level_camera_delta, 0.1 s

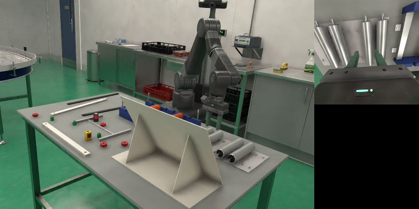R 290 469 1162, -1 100 1, -70 -1 71, 47. Base. Camera 569, 2 31 95, 100 -6 0

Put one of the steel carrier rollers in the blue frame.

R537500464500500499500 B500500500
